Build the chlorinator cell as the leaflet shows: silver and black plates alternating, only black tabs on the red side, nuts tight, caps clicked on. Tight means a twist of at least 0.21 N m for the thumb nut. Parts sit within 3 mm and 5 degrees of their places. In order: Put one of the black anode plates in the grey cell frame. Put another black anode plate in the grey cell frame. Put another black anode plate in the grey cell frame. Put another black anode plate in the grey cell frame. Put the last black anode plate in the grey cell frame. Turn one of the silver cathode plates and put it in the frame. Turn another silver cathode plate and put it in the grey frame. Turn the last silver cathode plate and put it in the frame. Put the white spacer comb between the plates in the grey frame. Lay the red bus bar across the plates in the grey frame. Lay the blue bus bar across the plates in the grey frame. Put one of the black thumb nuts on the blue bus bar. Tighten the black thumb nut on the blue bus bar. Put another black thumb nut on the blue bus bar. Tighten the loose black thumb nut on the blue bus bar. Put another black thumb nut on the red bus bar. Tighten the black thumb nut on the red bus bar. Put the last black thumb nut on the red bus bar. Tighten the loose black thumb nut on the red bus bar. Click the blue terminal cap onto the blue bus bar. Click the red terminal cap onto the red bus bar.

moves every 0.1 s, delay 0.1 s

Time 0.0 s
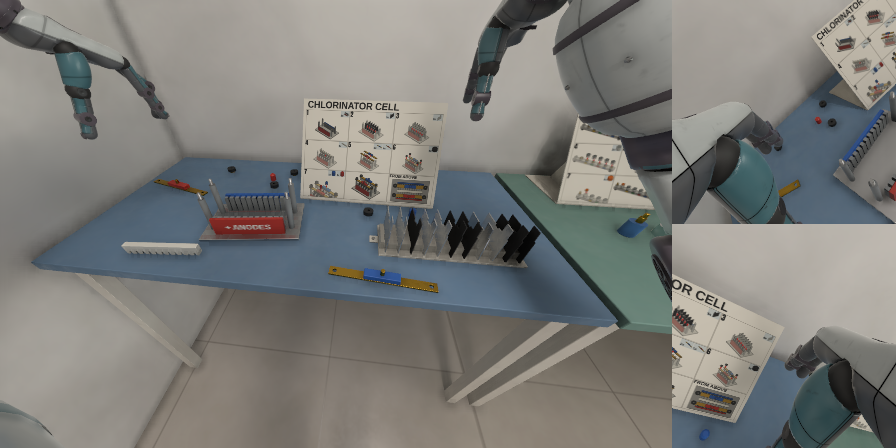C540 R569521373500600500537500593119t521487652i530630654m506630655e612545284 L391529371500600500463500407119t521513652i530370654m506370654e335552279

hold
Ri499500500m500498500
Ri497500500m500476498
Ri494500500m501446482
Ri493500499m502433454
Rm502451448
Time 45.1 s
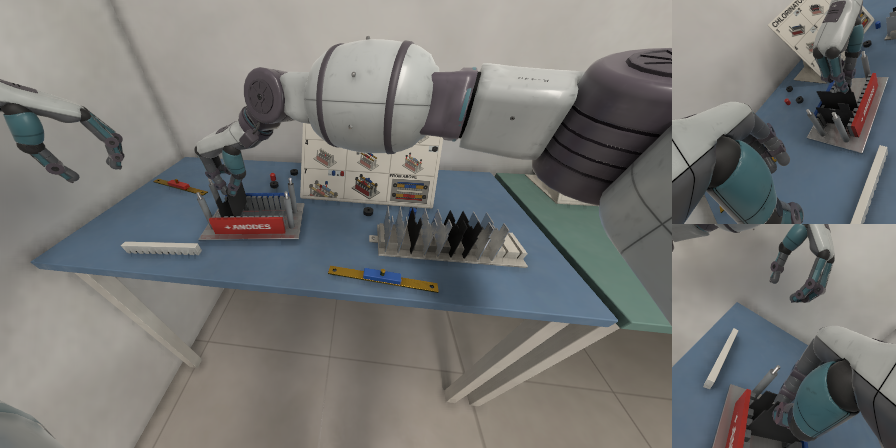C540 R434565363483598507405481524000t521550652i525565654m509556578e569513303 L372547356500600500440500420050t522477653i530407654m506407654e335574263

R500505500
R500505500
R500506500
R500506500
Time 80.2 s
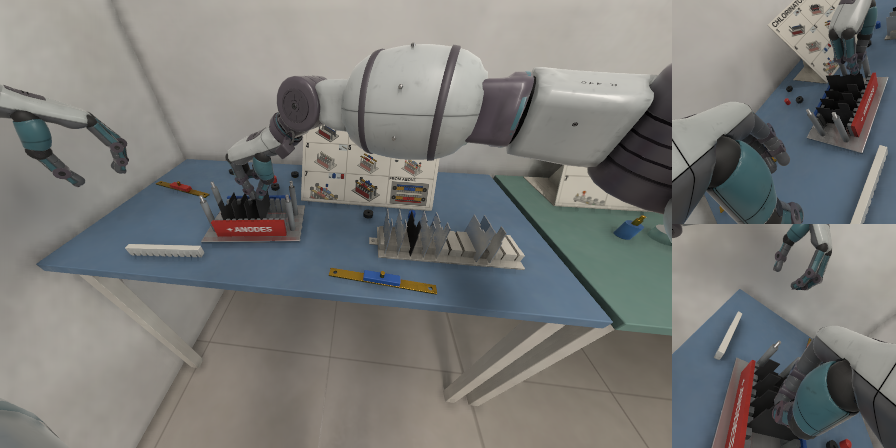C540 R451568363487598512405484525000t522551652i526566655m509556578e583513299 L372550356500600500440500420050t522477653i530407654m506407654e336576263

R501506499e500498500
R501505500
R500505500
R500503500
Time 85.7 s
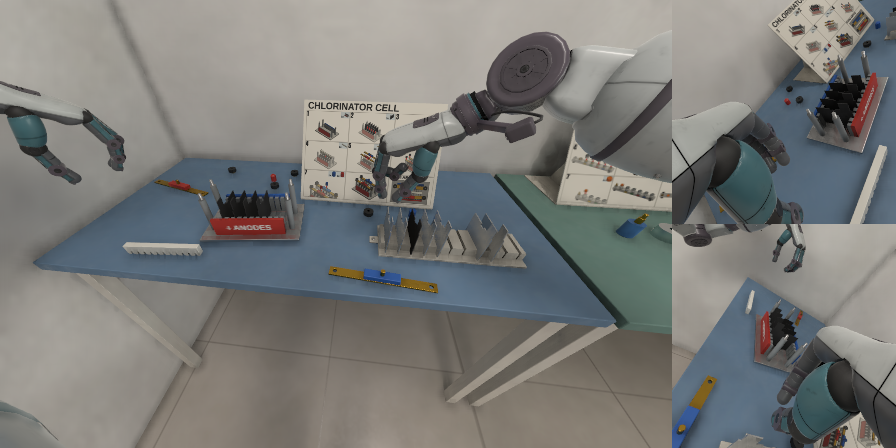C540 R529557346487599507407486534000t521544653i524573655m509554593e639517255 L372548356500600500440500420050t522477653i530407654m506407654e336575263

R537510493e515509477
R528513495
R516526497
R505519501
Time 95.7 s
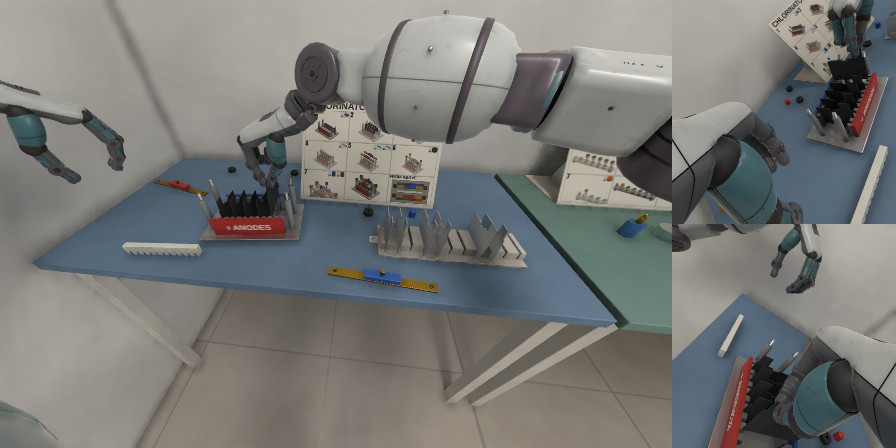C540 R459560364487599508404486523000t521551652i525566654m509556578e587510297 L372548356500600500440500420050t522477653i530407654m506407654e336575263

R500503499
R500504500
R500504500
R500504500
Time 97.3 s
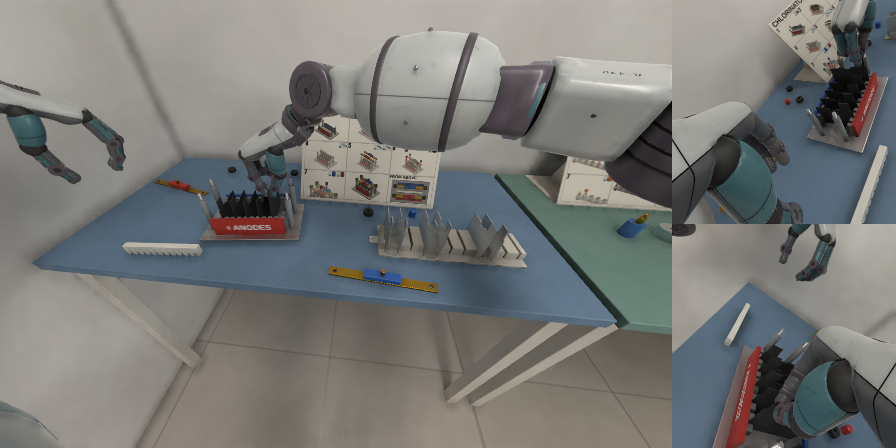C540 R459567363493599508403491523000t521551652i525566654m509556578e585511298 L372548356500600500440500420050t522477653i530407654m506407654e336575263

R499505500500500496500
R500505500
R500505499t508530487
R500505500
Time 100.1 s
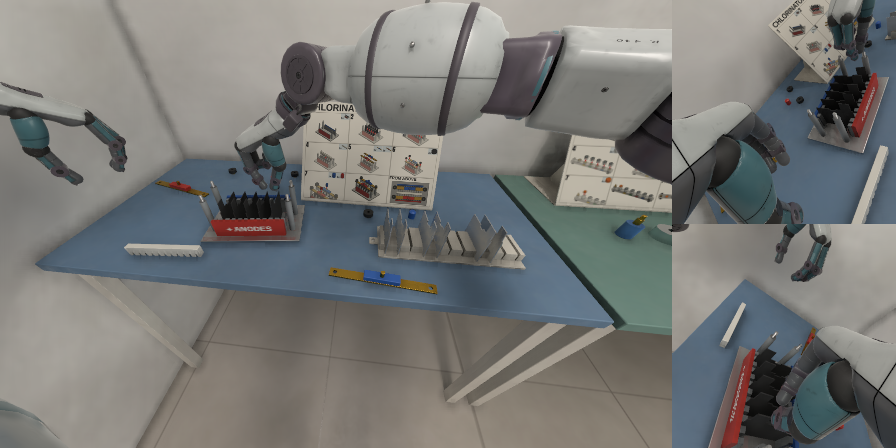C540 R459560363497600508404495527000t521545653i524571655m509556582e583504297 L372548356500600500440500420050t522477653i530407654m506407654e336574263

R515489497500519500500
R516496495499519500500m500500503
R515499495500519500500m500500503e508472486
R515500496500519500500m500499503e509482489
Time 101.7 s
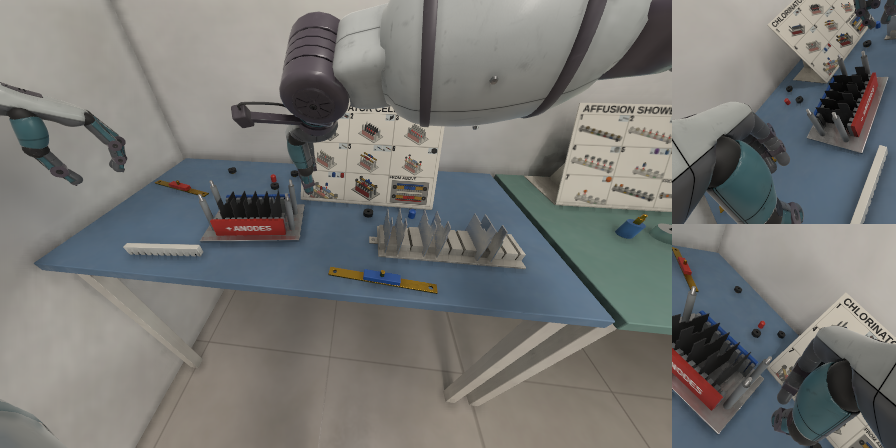C540 R484558357503600507480494598000t521544653i524573655m509554593e595486285 L372549356500600500440500420050t522477653i530407654m506407654e336576263

R515501496499519500500
R515500496500519500500
R514501495500519499500
R514500495500519499500
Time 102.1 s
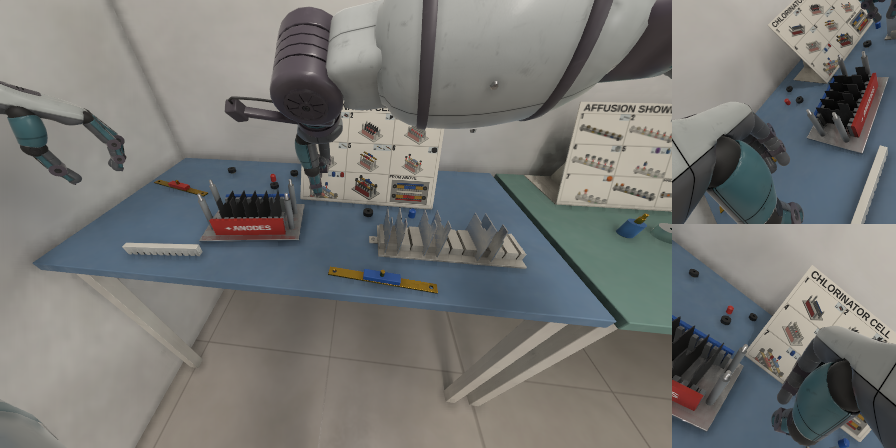C540 R490557355503600506507494600000t521544653i524573655m509554593e594487285 L372548356500600500440500420050t522477653i530407654m506407654e336575263

R514501496499519499500
R515501496499519500500e491491500
R515501496499519500500
R515500496500519499500
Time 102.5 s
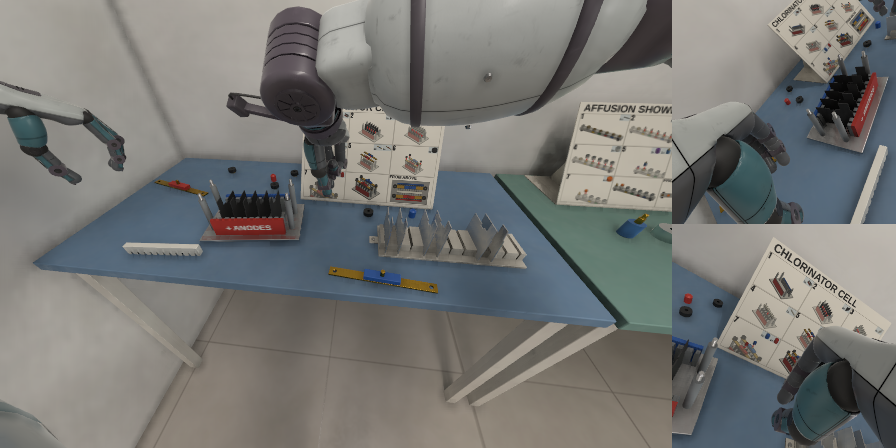C540 R496557353504600504534495594000t521544653i524573655m509554593e592485285 L372548356500600500440500420050t522477653i530407654m506407654e336575263

R515500496500519499500
R515500496500520499500
R515501496499520500500e491495501
R514501496499519500500
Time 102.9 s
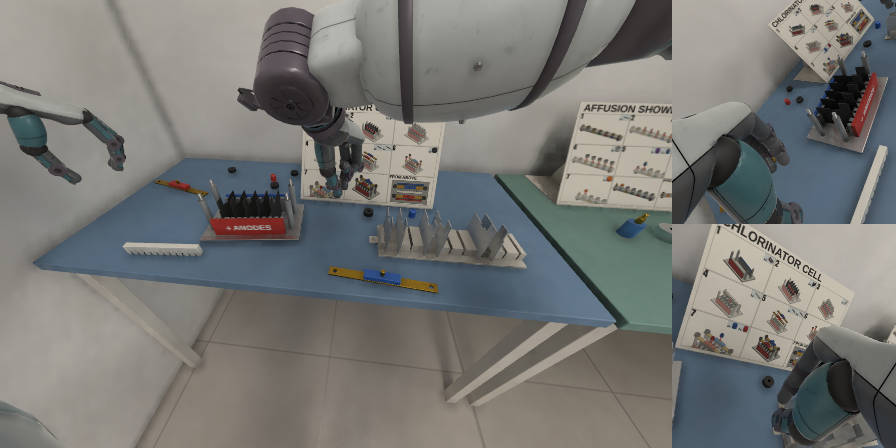C540 R502557352505600504558494581000t521544653i524573655m509554593e590483286 L372548356500600500440500420050t522477653i530407654m506407654e336575263

R514500496499519499500
R514499496500519499500e493495502
R514501495500519500500e491489499
R514501496500519500500
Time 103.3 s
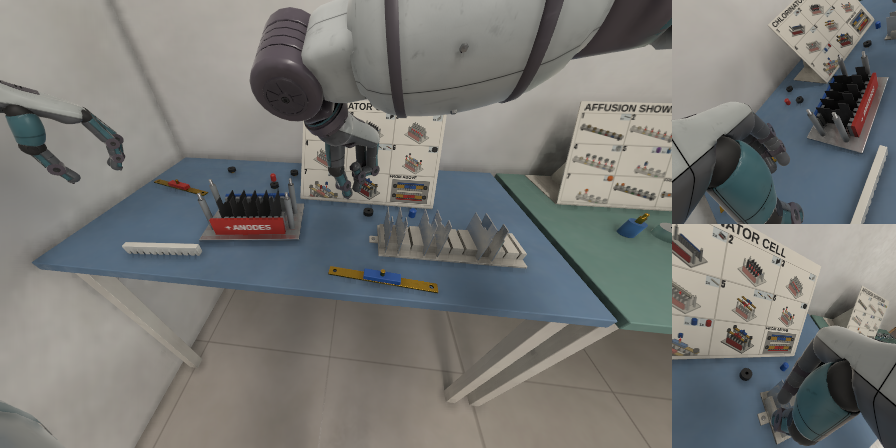C540 R508557350505600503578494562000t521544653i524573655m509554593e587481286 L372548356500600500440500420050t522477653i530407654m506407654e336575263

R515501496499519499500
R515500496499519499500e495499502
R515501496500519500500
R514500496500519500500
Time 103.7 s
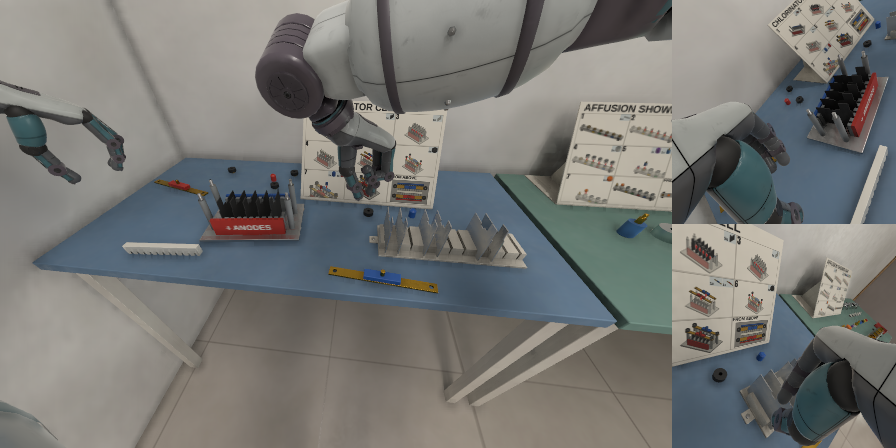C540 R515557348505600501592495539000t521544653i524573655m509554593e585479286 L372548356500600500440500420050t522477653i530407654m506407654e336575263

R515501496500519500500
R515500497500519499500
R515501496500519499500e498499500
R515500496499519500500e495491497
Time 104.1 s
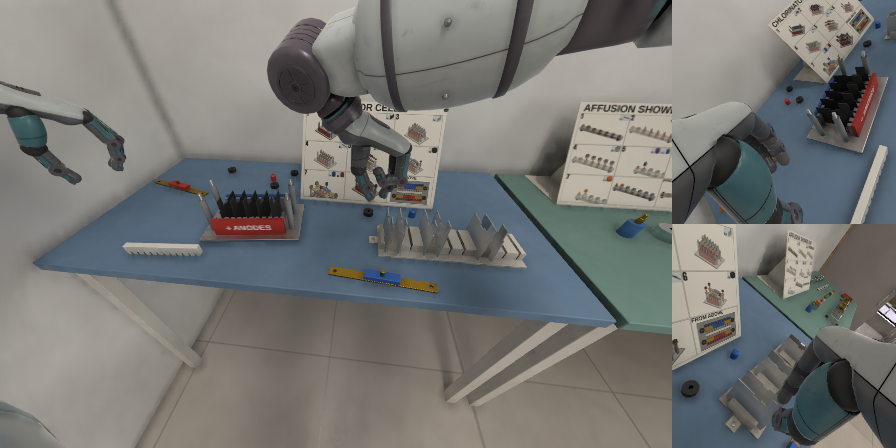C540 R521557346505600501599495512000t521544653i524573655m509554593e586481287 L372548356500600500440500420050t522477653i530407654m506407654e336575263

R515500496500519500500e494485495
R515502496500519500500
R515508495500519499500e499499500
R514515496499517500500e497499500
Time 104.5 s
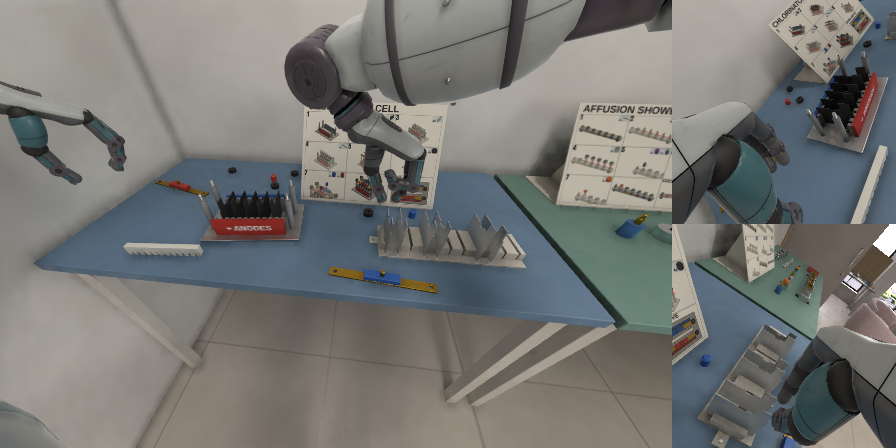C540 R527558345505600500599495485000t521544653i524573655m509554593e585477286 L372549356500600500440500420050t522477653i530407654m506407654e336575263

R508519499500510500500e492494499
R502519499500504500500
R499512499
R499505500
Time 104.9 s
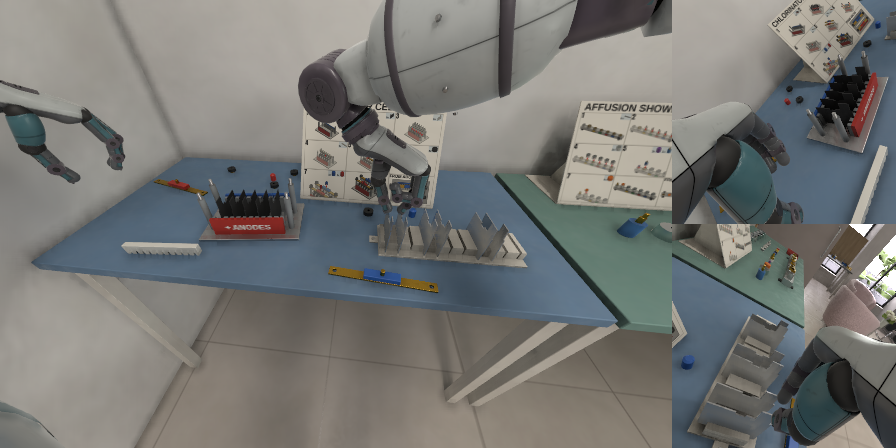C540 R530565343505600499596495472000t521544653i524573655m509554593e583476285 L372548356500600500440500420050t522477653i530407654m506407654e336575263

hold
hold
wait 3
R500501500
R500503501
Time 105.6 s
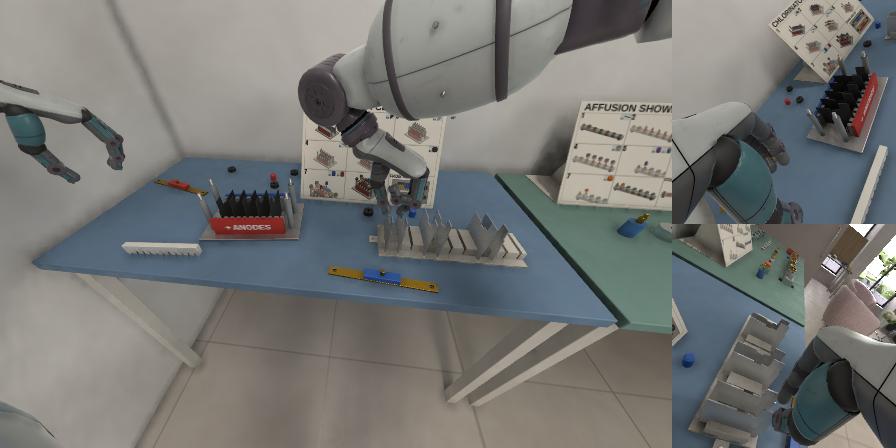C540 R530566344505600499596495472000t521544653i524573655m509554593e583477286 L372548356500600500440500420050t522477653i530407654m506407654e336575263

R500505502
R499506502
R499506502
R500506502
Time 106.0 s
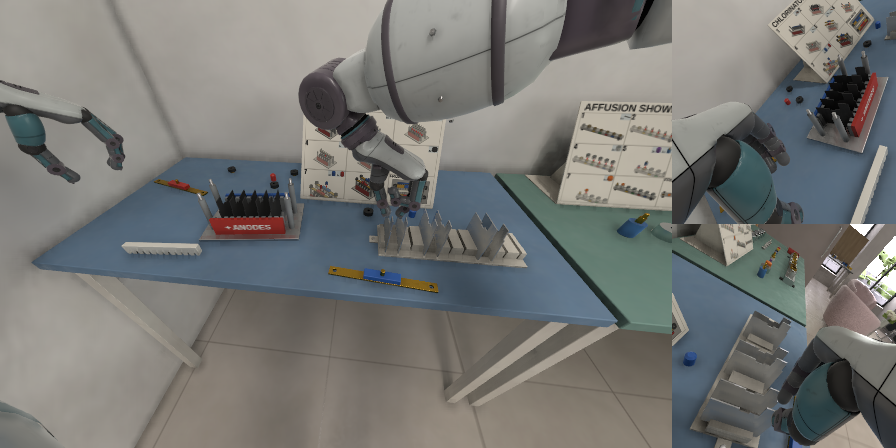C540 R529567344505600499596495472000t521544653i524573655m509554593e582478287 L372548356500600500440500420050t522477653i530407654m506407654e336575263

R500506502
R500506501e497500502
R500506501
R501506501500499499500
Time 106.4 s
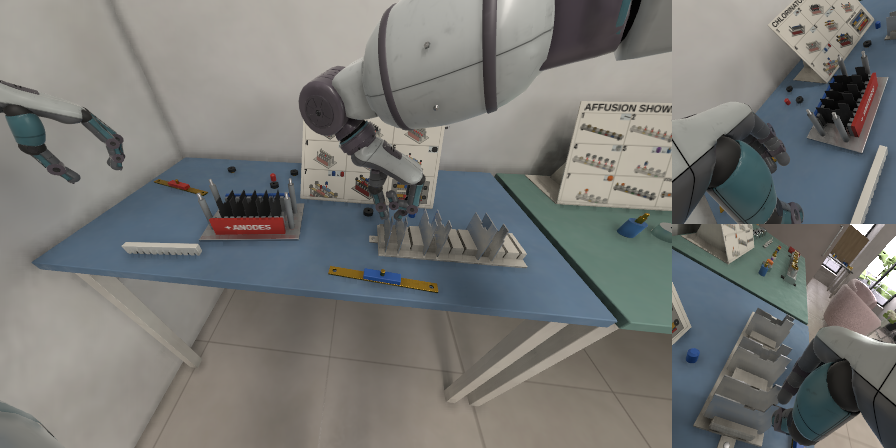C540 R529570345505600499596495472000t521544653i524573655m509554593e582479288 L372548356500600500440500420050t522477653i530407654m506407654e336575263

R501507502
R500506502
R500505502
R500503501
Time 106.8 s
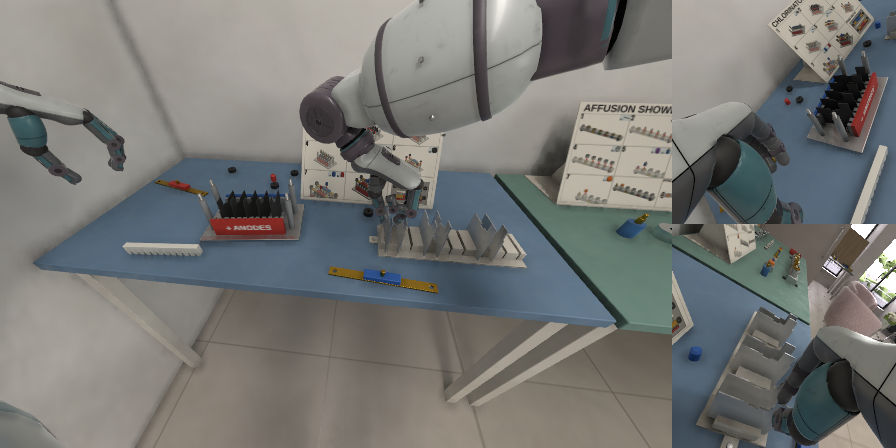C540 R530573346506600499596494473000t521544653i524573655m509554593e581480289 L372548356500600500440500420050t522477653i530407654m506407654e336575263

hold
hold
Rt500501500i500499500
Rt500504500i500496500
hold
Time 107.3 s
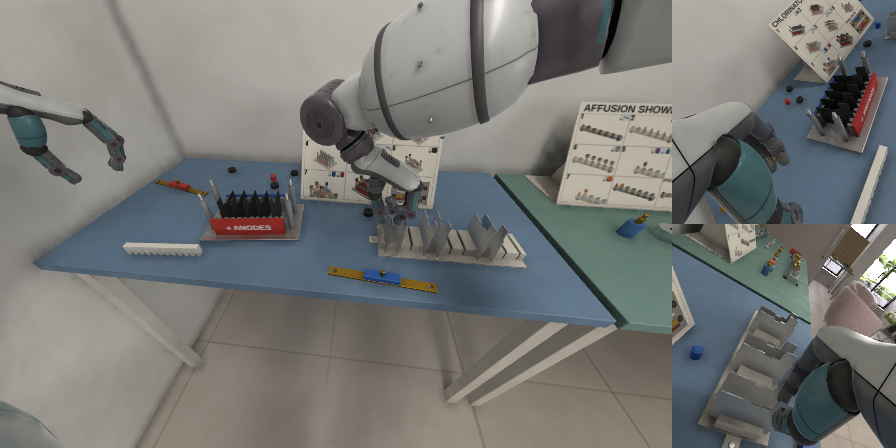C540 R530574346506600499596494473000t521544653i524572655m509554593e581481289 L372548356500600500440500420050t522477653i530407654m506407654e336575263

Rt500504500i500496500
Rt500503500i500496500
Rt500503500i500496500
Rt501500500i500499500
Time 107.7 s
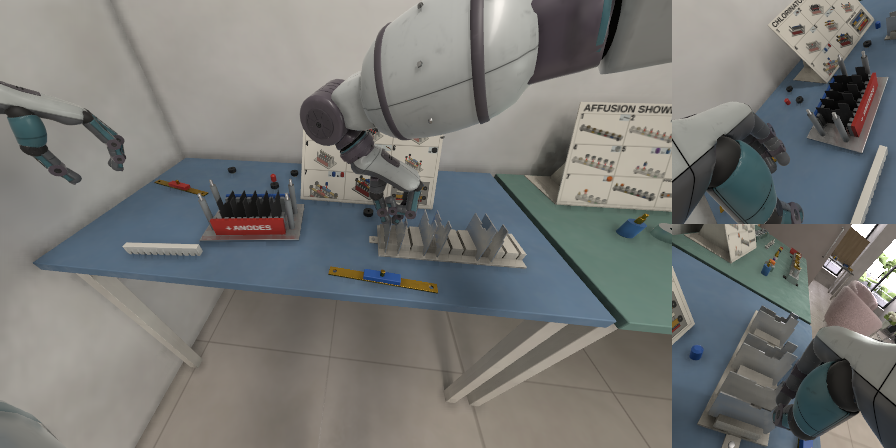C540 R530574346506600499596494473000t521548653i524568655m509554593e581481289 L372548356500600500440500420050t522477653i530407654m506407654e336575263

Rt501512496i502487495m500500498
Rt503524489i505476488m500499496
Rt504532485i506470484
Rm500500496
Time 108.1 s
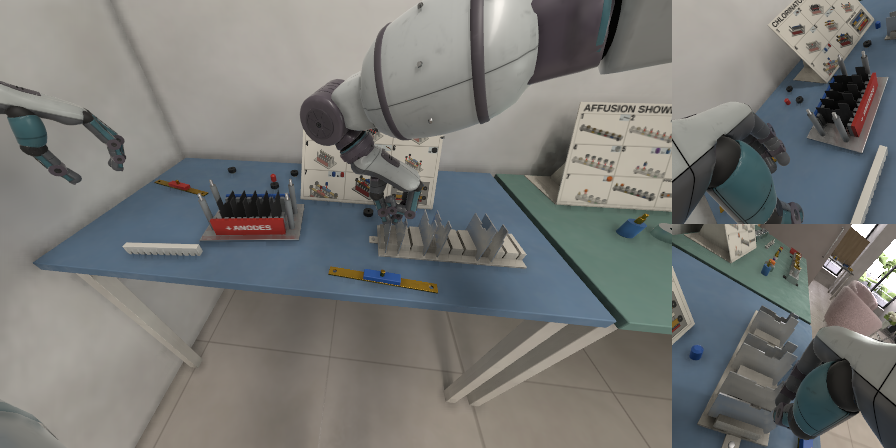C540 R530574346506600499596494473000t521550652i525566654m509553590e581481289 L372548356500600500440500420050t522477653i530407654m506407654e336575263

R500499500i506470485m500500496
R500497500m500500496
R500493500m500500496
R500489500
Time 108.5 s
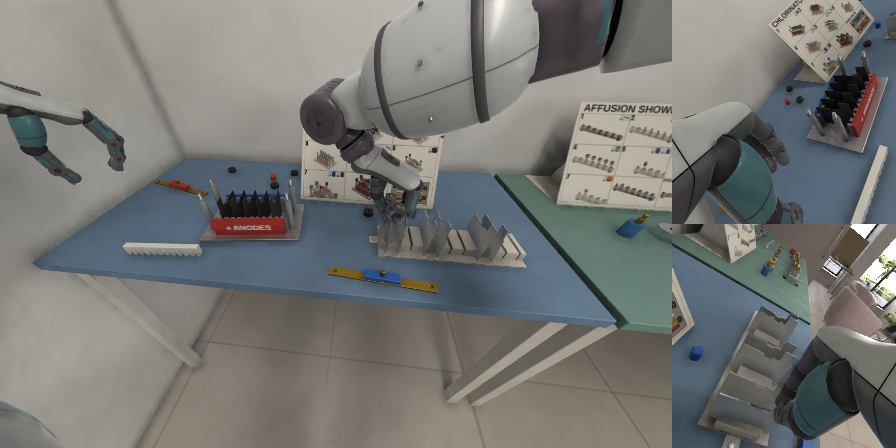C540 R530573346506600499596494473000t521551652i525566654m509553585e581481289 L372548356500600500440500420050t522477653i530407654m506407654e336575263

R500486500m500500496
R500482500
R500477500
R500469501m500501498e499484491
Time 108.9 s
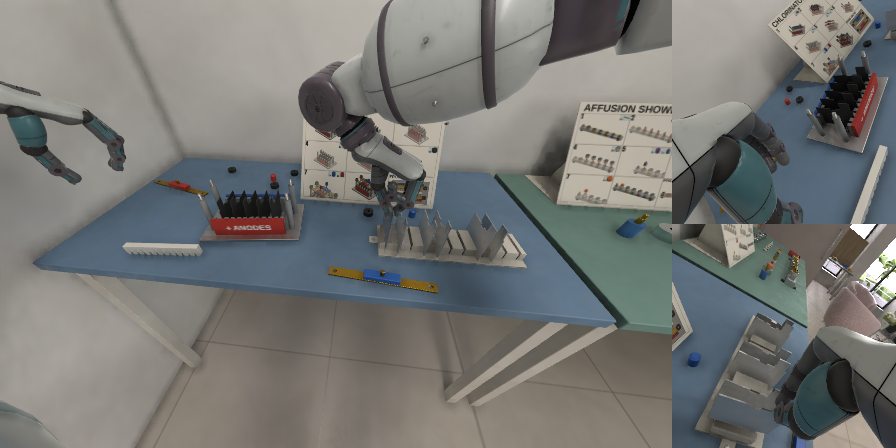C540 R530567346506600499596494473000t521551652i525566654m509553581e581478287 L372548356500600500440500420050t522477653i530407654m506407654e336575263

R499462501
R499457501
R498459501500498500500t507529487m500502499e497481489
R492466503500492500500
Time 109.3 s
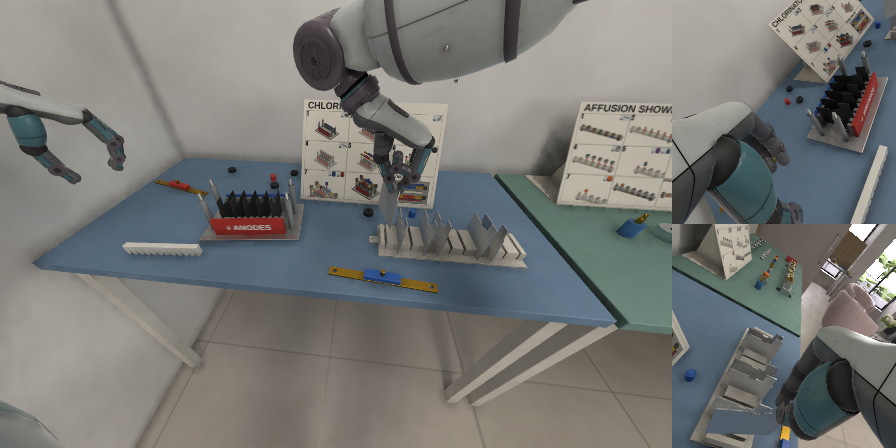C540 R529551346506600499596494473000t519551652i525565654m509554579e581471283 L372548356500600500440500420050t522477653i530407654m506407654e336575263

R484476504500486500500
R478487506500483499500
R477495506500481499500
R477500507500481499500e490496501
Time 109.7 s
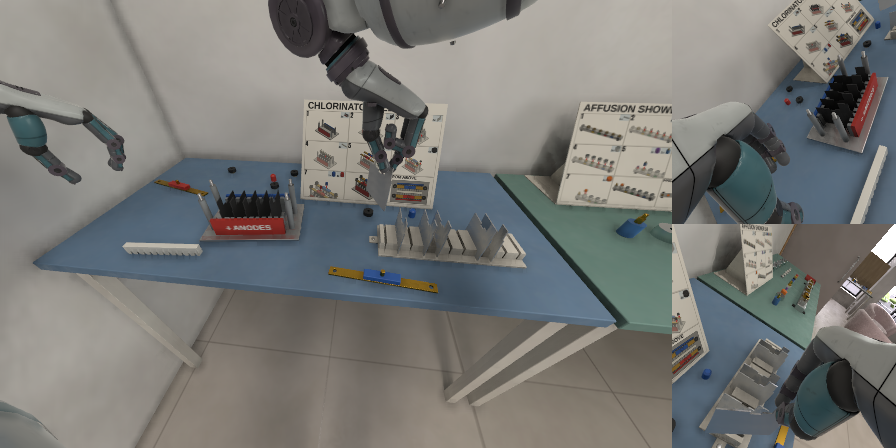C540 R523542348507600500600493493000t519551652i525565654m509556579e578466281 L372548356500600500440500420050t522477653i530407654m506407654e336575263

R478500506501481500500t509529487
R477499506501481500500
R478498506501480500500
R478499506501480500500
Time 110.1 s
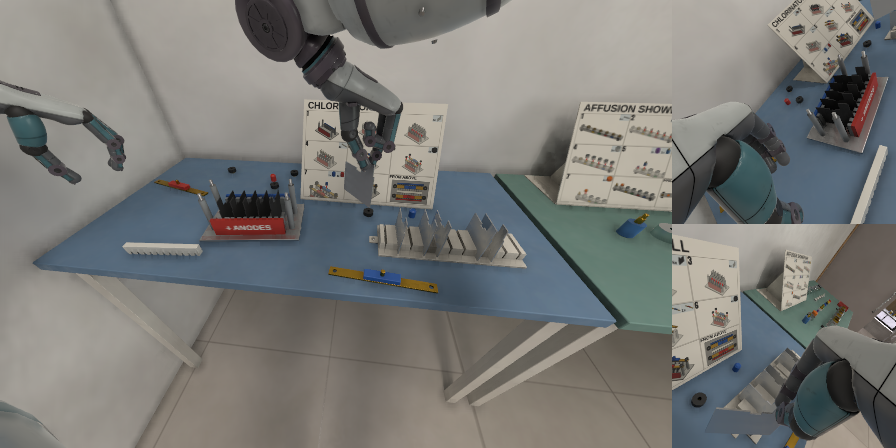C540 R513542351507600501598492520000t519551652i525565654m509556579e574465282 L372548356500600500440500420050t522477653i530407654m506407654e336575263

R477499506501481500500e496497499
R477499506501481500500
R477498506501481500500
R478499506501481501500e505510506
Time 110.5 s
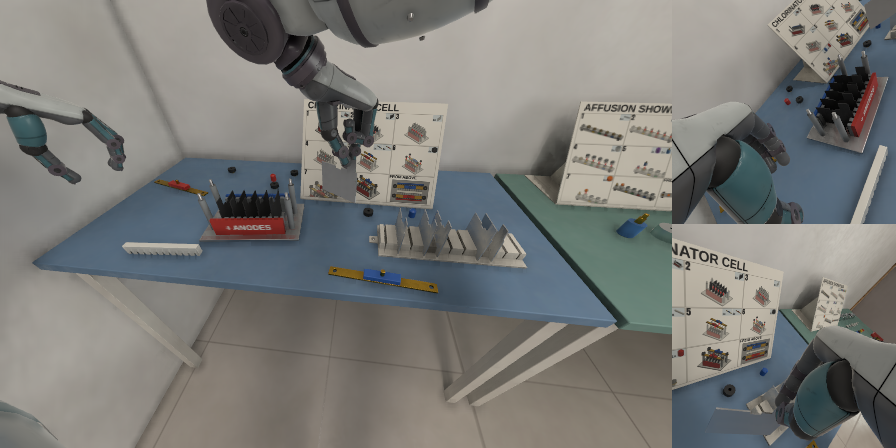C540 R504542354508600504588492546000t519551652i525565654m509556579e572464282 L372548356500600500440500420050t522477653i530407654m506407654e336575263

R478500506501481501500e509518509
R478500506501481501500
R478500505501481501500t510529487i506471486
R477497505501480501500e507513506
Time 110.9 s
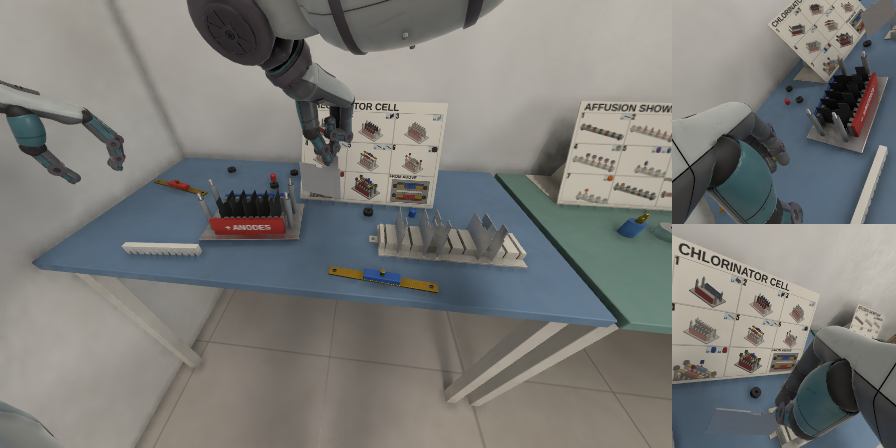C540 R494541356506600506573491568000t519551652i525565654m509556579e573469285 L372548356500600500440500420050t522477653i530407654m506407654e335575263

R478498505501480500500e510521510
R479499507501481501500
R479500508501481501500
R479499507500481501500e507519508
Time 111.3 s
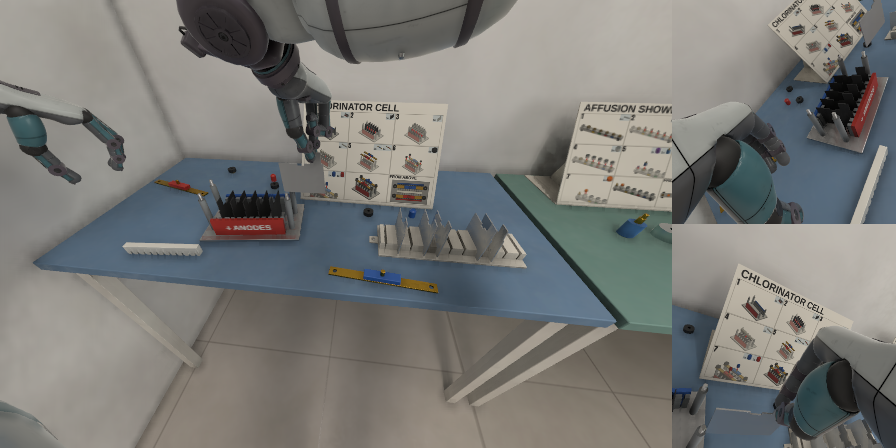C540 R485541359504600508551491586000t519551652i525565654m509556579e576475288 L372548356500600500440500420050t522477653i530407654m506407654e336575263

R478498506501481501500e508526511
R479500507501481501500t511530486
R478500507501481501500
R478499506501480501500
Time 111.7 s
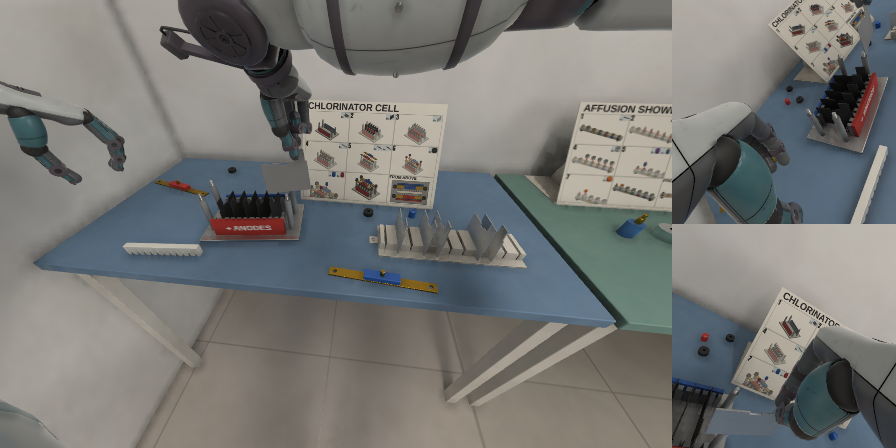C540 R476541362502600510526490596000t519551652i525565654m509556579e577483291 L372549356500600500440500420050t522477653i530407654m506407654e336575263

R477498506501480501500
R478499507500481501500
R478499507500481502500e501511504
R478500507501481502500
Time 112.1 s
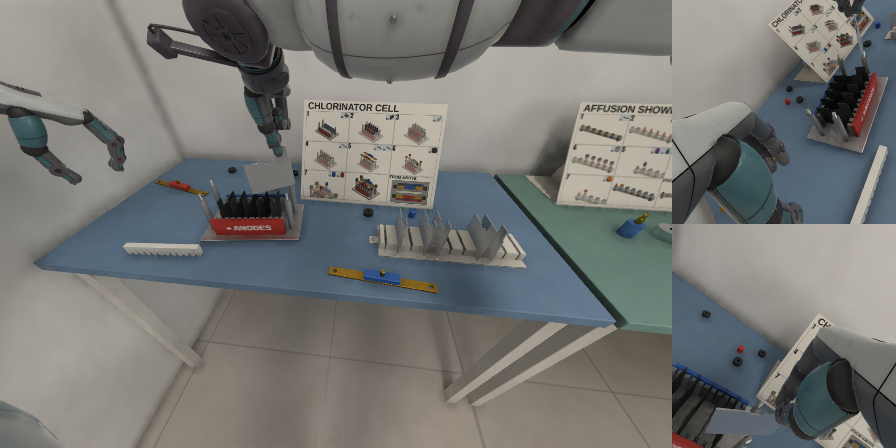C540 R467540364499599510499490599000t519551652i525565654m509556579e578488294 L372548356500600500440500420050t522477653i530407654m506407654e336575263

R478500507501481502500
R478499507500481501500
R478499507500481501500e497514506
R478500507500481502500t512530486
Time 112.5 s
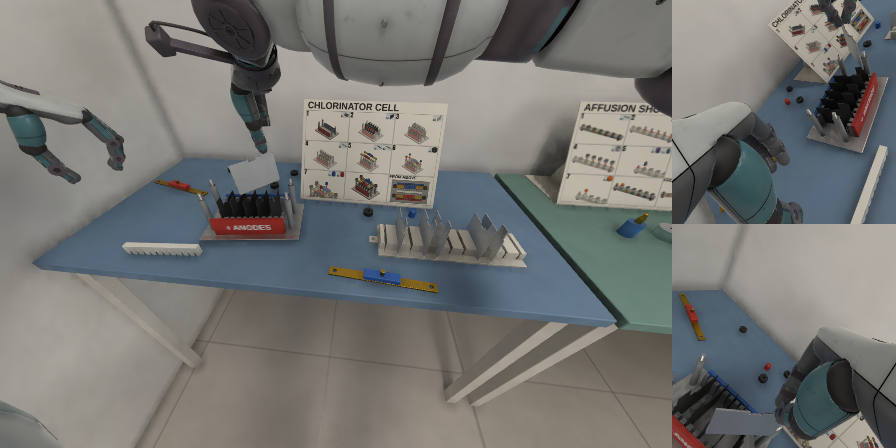C540 R457539367496599510472489595000t519551652i525565654m509556579e577493296 L372548356500600500440500420050t522477653i530407654m506407654e336575263

R479500507500481502500
R479500508500480502500e492514507
R478499508501480501500e489505505
R477500508500481501500e486499504
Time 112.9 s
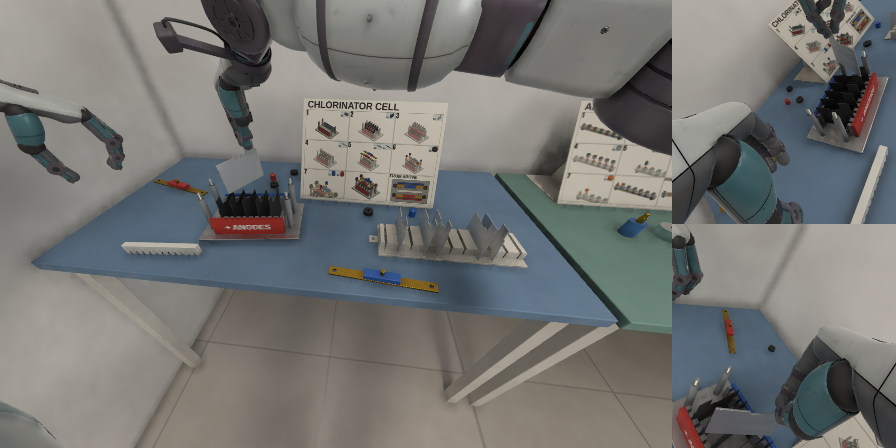C540 R448539370492599508446489584000t520551652i525565654m509556579e573498298 L372547356500600500440500420050t522477653i530407654m506407654e335574263

R477498508500481502500e485500504
R478499507500481502500e484509507
R479500508500481501500e482512508
R479499508500481501500e478508507 Le500500501
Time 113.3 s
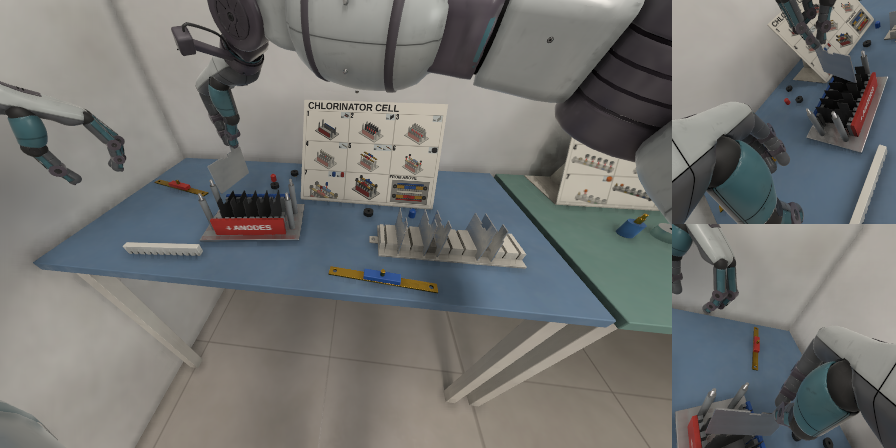C540 R439540373489599506426488566000t520551652i525565654m509556579e567501301 L372549356500600500440500420050t522477653i530407654m506407654e336576263

R479501507500481501500e475509506
R477501507500481501500t513530486i506472486e472510507 Le499503503
R477497508500481501500e468507506
R478499507500481501500e464508506
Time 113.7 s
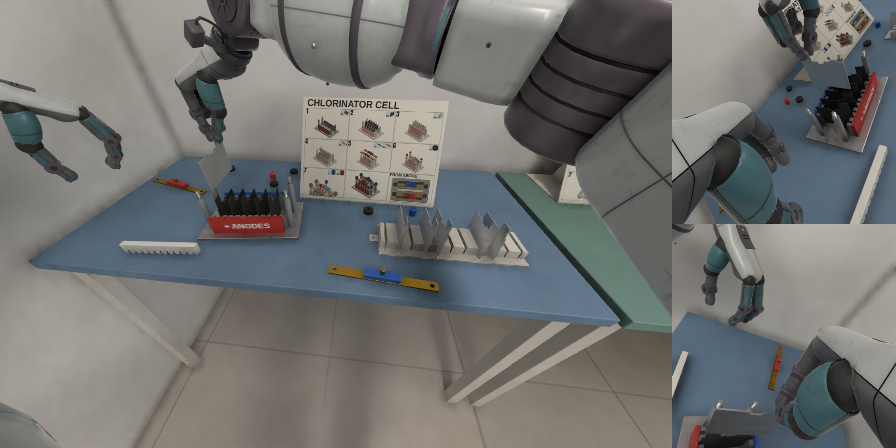C540 R429538376487599503411487543000t520551652i525565654m509556579e557503303 L372547356500600500440500420050t522477653i530407654m506407654e336575263

R480509506499482501500e465514506 Le500501499
R486514505500489501500
R494517503500495500500
R500519499
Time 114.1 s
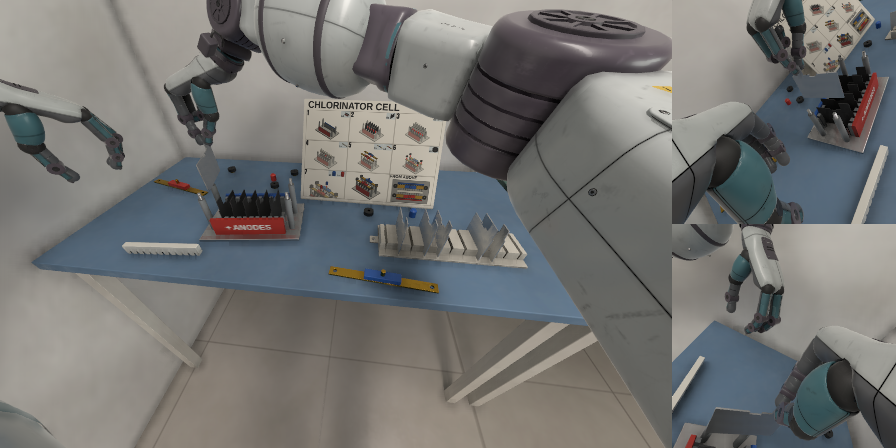C540 R423542378486599500404487524000t520551652i525565654m509556579e544507305 L372548356500600500440500420050t522477653i530407654m506407654e336575263

R501513499
R500510500
R500507500
R500503500
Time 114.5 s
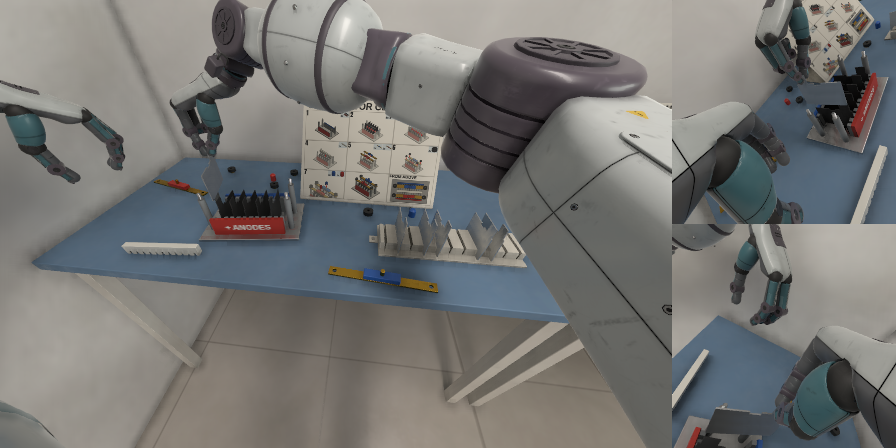C540 R422547378486599500404487524000t520551652i525565654m509556579e544511307 L372548356500600500440500420050t522477653i530407654m506407654e335575263

Rt514530486
hold
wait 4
R500501500500501500500
R500503501499502500500
